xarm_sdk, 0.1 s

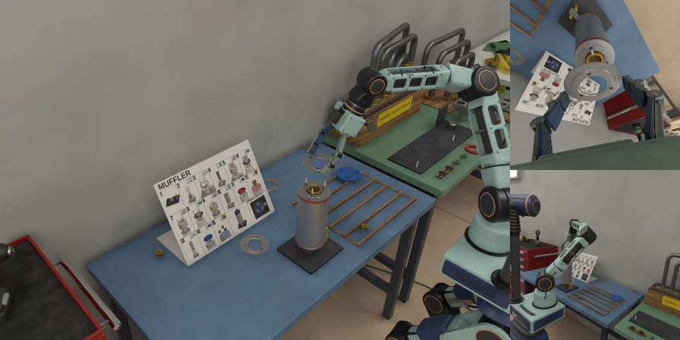R 487 306 376, 25 42 -87, -87 49 -1, 105. Base. Camera -238 1251 1144, 60 -56 -57, -68 -73 0
arm.set_servo_cartesian([487.0, 306.3, 376.1, -179.3, 29.3, -119.1])
arm.set_gripper_position(648)
base.move(0.0, 0.0, 0.0)

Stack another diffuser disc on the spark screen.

arm.set_servo_cartesian([484.8, 323.0, 372.1, -179.3, 29.9, -119.1])
arm.set_gripper_position(621)
